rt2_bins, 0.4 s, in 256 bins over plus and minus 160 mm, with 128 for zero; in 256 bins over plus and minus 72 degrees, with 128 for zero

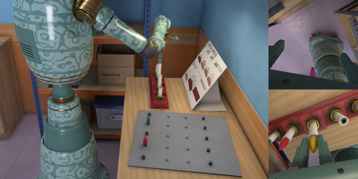R 488 -282 215, 0 0 -100, -81 -59 0, 18. L 398 262 271, 1 0 -100, 0 -100 0, 110. Base. Camera -767 -1257 849, 65 60 -47, 69 -72 1

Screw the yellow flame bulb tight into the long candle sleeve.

0 128 128 127 128 128 43 227 128 128 128 128 128 128 0 128 128 128
